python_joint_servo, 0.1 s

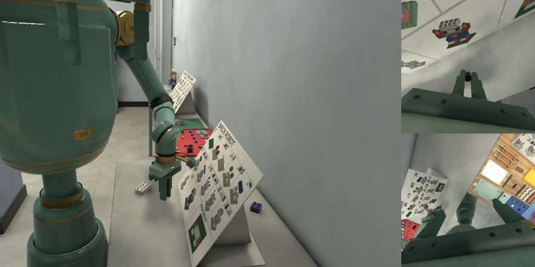R joints 126 30 -105 90 -99 114 -160, 451 -147 528, 0 0 -100, 0 -100 0, 110. L joints 7 33 -45 112 62 -110 88, 279 188 57, 0 0 -100, 7 -100 0, 14. Torso joints 477. Base. Camera 797 -432 567, -51 79 -34, 83 55 6
right.servo_j([2.193, 0.528, -1.831, 1.579, -1.723, 1.983, -2.797])
right.gripper.move(0.110)
left.servo_j([0.126, 0.579, -0.782, 1.949, 1.088, -1.924, 1.544])
left.gripper.move(0.014)
torso.move(0.477)
base.move(0.000, 0.000, 0.000)

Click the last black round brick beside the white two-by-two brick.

right.servo_j([2.193, 0.528, -1.830, 1.580, -1.723, 1.983, -2.796])
left.servo_j([0.122, 0.601, -0.776, 1.992, 1.117, -1.954, 1.556])
left.gripper.move(0.001)
